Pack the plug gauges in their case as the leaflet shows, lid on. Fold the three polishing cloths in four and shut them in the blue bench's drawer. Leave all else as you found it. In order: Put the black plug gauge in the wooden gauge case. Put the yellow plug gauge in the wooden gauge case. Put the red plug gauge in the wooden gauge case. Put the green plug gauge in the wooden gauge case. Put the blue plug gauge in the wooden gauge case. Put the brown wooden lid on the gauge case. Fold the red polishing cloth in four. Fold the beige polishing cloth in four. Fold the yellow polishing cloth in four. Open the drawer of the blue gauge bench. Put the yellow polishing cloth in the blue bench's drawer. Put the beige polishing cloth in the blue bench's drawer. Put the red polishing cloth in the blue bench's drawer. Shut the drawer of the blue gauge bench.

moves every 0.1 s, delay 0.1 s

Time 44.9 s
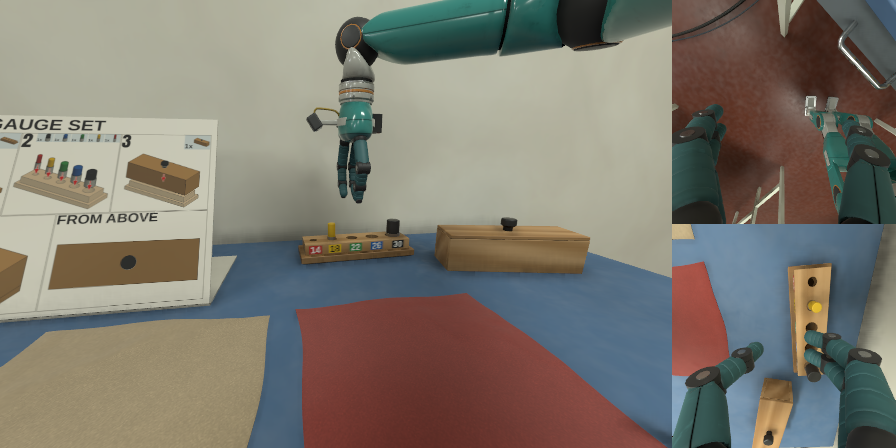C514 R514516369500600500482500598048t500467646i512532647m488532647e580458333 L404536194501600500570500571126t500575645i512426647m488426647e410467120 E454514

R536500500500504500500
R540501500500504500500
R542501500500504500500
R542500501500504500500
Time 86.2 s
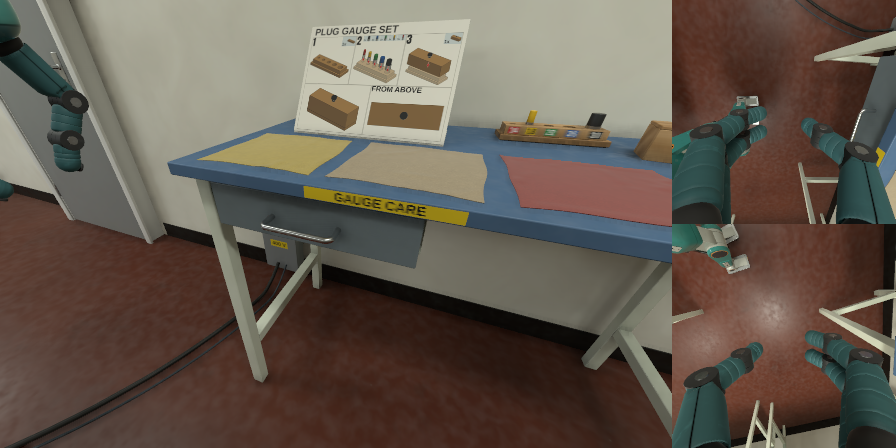C531 R625508227500600501559499581046t500468645i512531647m488531646e617432154 L436517303501600502535498594038t500528646i512473647m488473646e373485273 E520531

L498499500499500500500
hold
hold
E498500
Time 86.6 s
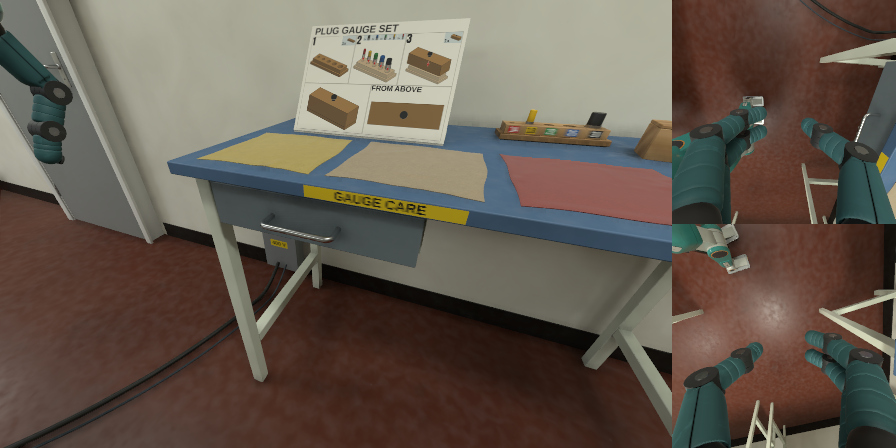C531 R625508227500600501559499581046t500468645i512531647m488531646e616432154 L435515303500600500535500594038t500528646i512473647m488473646e372483272 E520531

E484494
E458484
E425471
E394458
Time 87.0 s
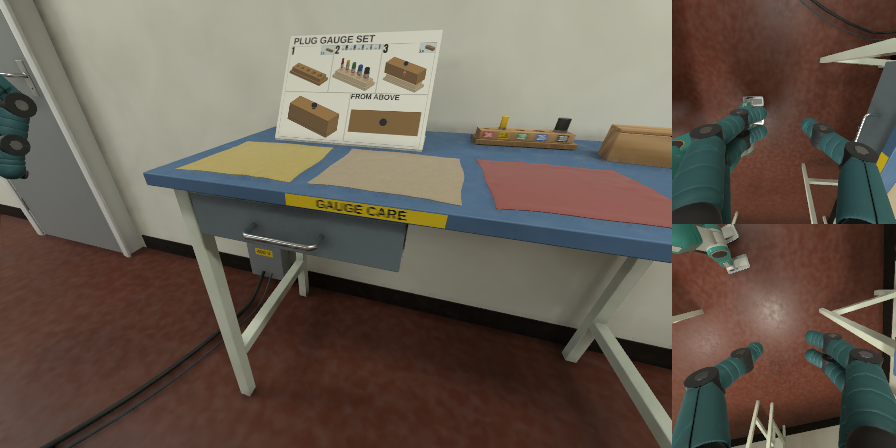C528 R624509245500600501547499588046t500468645i512531647m488531646e626433171 L425517292500600500521500598038t500528646i512473647m488473646e367485253 E512528

E370449
E357444
E356444
E367448
